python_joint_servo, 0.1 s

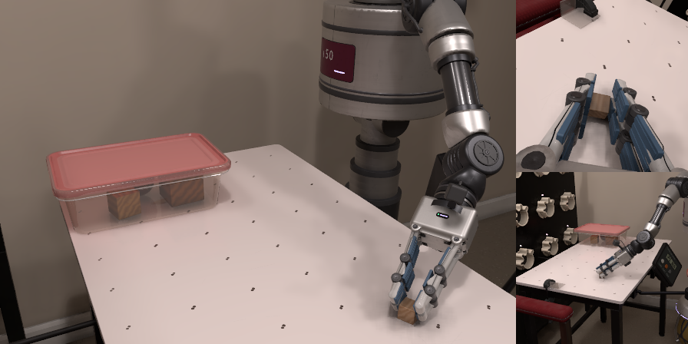R joints -68 107 31 81 -34 127, 436 624 796, 74 37 -56, 44 -90 0, 24. Torso joints 215. Camera 911 1078 1261, -41 -82 -40, -90 44 0
arm.servo_j([-1.184, 1.874, 0.536, 1.418, -0.588, 2.218])
arm.gripper.move(0.024)
torso.move(0.215)

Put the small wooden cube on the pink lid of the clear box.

arm.servo_j([-1.182, 1.867, 0.547, 1.411, -0.587, 2.226])
arm.gripper.move(0.014)
